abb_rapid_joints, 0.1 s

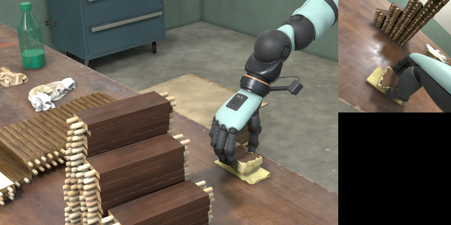R joints 8 -3 83 4 -46 2, 429 -57 34, -5 2 -100, 97 -22 -5, 41, tips 15 17 124, 23 74 125, 5 73 125, -13 68 122, -32 68 110. Torso joints 472. Base. Camera 1311 494 638, -69 -58 -43, -63 78 -4
MoveAbsJ [7.8,-3.3,83.1,3.8,-45.7,1.6], vmax, fine, tool0;
g_MoveTo 41.5;
Set_thumb [15.4,16.8,124.4];
Set_index [22.9,74.0,125.5];
Set_middle [5.0,72.6,125.4];
Set_ring [-12.7,68.3,121.8];
Set_little [-32.5,68.0,109.5];
Set_torso [472.2];
Set_base [0.0,0.0,0.0];

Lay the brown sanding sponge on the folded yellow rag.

MoveAbsJ [8.0,-2.9,81.1,3.6,-44.0,1.7], vmax, fine, tool0;
g_MoveTo 25.9;
Set_thumb [15.3,20.9,124.6];
Set_index [23.1,72.2,125.3];
Set_middle [5.0,73.0,125.3];
Set_ring [-12.8,66.4,121.4];
Set_little [-32.9,67.9,109.5];
Set_base [0.0,0.2,0.0];
